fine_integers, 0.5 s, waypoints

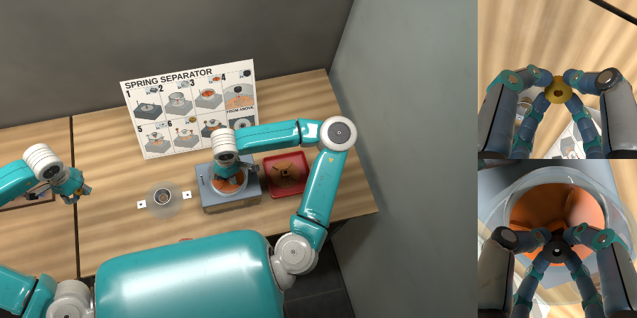R 360 -159 129, 0 0 -100, -29 96 0, 20, tips 0 -17 122, 17 0 123, 0 17 122, -17 0 122. L 374 273 201, 0 0 -100, 37 93 0, 20, tips 0 16 122, 15 0 122, 0 -17 122, -18 0 122. Base. Camera -77 -110 1246, 39 -8 -92, -21 -98 -1
36031,-15944,12892,4588,-31064,3,2032,0,-1710,12246,1660,0,12295,0,1662,12249,-1711,0,12221,37420,27342,20077,5957,30836,-5,2012,0,1645,12240,1536,0,12221,0,-1706,12199,-1840,0,12237,0,0,0

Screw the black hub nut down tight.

36096,-15945,12962,4647,-31068,7,3109,0,-2306,12303,2130,0,12354,0,2109,12310,-2178,0,12270,37437,27346,20060,5958,30841,-2,533,0,18,11313,-548,-400,10938,200,593,10800,278,-400,11062,6,0,0
